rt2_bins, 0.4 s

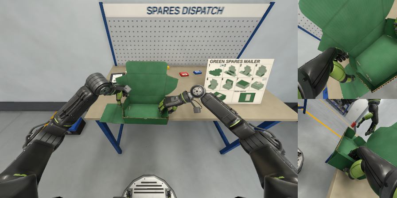R 471 -103 41, 2 20 -98, 7 98 20, 19, tips 13 33 122, 21 66 124, 4 67 124, -11 68 120, -27 67 109. L 506 150 121, 3 0 -100, -98 18 -3, 64, tips 15 -7 125, 21 -86 126, 4 -87 125, -12 -87 122, -28 -89 109. Base. Head 0 45. Camera 103 0 533, 71 0 -71, 0 -100 0

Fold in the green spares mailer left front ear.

0 128 129 130 115 129 129 244 126 120 134 129 133 131 128 131 129 128 129 128 128 128 128 128 127 125 128 128 129 104 128 125 128 128 131 128 128 132 128 128 131 128 128 133 128 128 128 128 128 128
